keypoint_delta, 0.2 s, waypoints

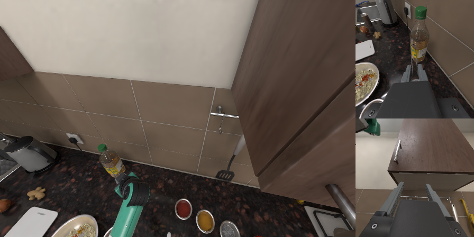R 227 288 -60, 11 -74 66, 99 3 -13, 60. L -270 570 248, -60 64 48, 58 -6 81, 17. Base. Camera 772, 0 64 77, 100 0 0

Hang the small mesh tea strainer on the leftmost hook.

R500500500500500500500500500 L552477480503482517518482548
